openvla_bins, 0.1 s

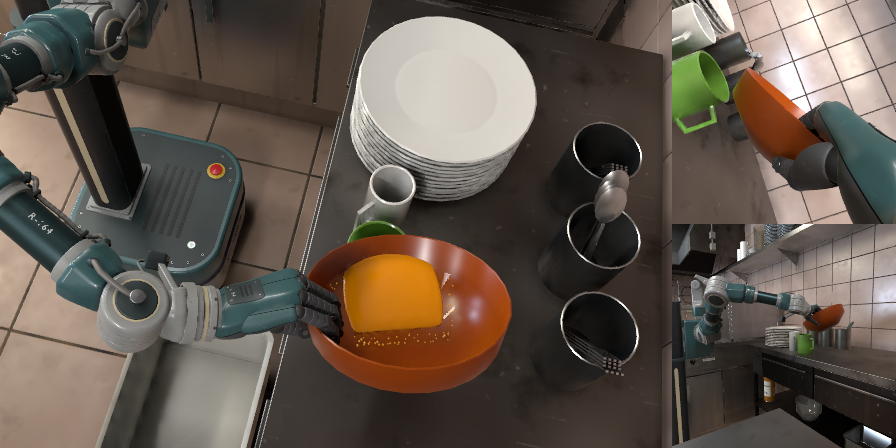R -19 126 866, 61 56 56, 74 -65 -16, 0, tips 16 45 123, 20 57 124, 5 58 124, -12 57 121, -27 63 108. Camera 1485, 8 -45 -89

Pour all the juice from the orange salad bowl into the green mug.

129 127 131 124 129 124 0 128 128 128 128 128 128 128 128 128 128 128 128 128 128 128
